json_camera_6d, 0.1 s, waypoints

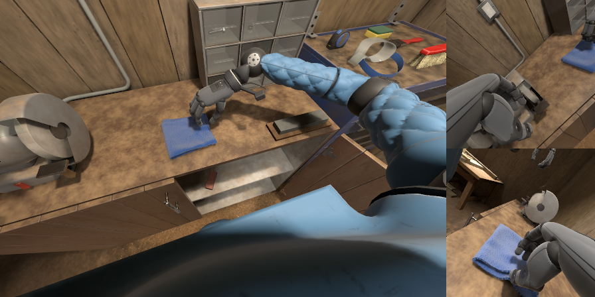R -58 -95 503, -28 59 76, -90 12 -42, 28, tips 17 25 123, 26 69 124, 6 69 124, -15 69 121. L -411 13 167, 1 59 81, 16 80 -58, 34, tips 16 -22 123, 26 -72 125, 6 -72 124, -15 -73 121. Camera 1284, 0 -53 -84
{"right": {"position": [-0.058, -0.095, 0.503], "rotation": [0.339, 0.797, -0.499, -0.899, 0.118, -0.422], "gripper": 0.028, "thumb": [0.017, 0.025, 0.123], "index": [0.026, 0.069, 0.124], "middle": [0.006, 0.069, 0.124], "ring": [-0.015, 0.069, 0.121]}, "left": {"position": [-0.411, 0.013, 0.167], "rotation": [0.987, -0.134, 0.086, 0.159, 0.796, -0.584], "gripper": 0.034, "thumb": [0.016, -0.022, 0.123], "index": [0.026, -0.072, 0.125], "middle": [0.006, -0.072, 0.124], "ring": [-0.015, -0.073, 0.121]}}

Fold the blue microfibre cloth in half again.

{"right": {"position": [-0.057, -0.094, 0.528], "rotation": [0.339, 0.797, -0.500, -0.899, 0.118, -0.421], "gripper": 0.028, "thumb": [0.017, 0.024, 0.123], "index": [0.026, 0.069, 0.124], "middle": [0.006, 0.068, 0.124], "ring": [-0.015, 0.070, 0.121]}, "left": {"position": [-0.411, 0.013, 0.167], "rotation": [0.987, -0.133, 0.089, 0.160, 0.798, -0.581], "gripper": 0.034, "thumb": [0.016, -0.021, 0.123], "index": [0.026, -0.072, 0.125], "middle": [0.006, -0.072, 0.124], "ring": [-0.015, -0.073, 0.121]}}
